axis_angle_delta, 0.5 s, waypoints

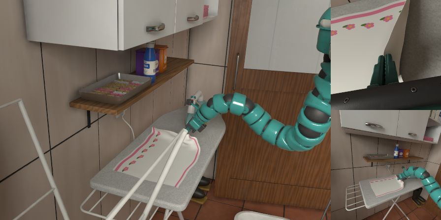R 654 -317 946, 63 -2 -78, 0 -100 2, 2. Camera 272 985 1567, 32 -88 -35, -94 -35 4

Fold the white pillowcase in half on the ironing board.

position: 0.8 9.7 1.9; rotation: 0.99 -0.11 0.01 8.4; gripper: 0.0
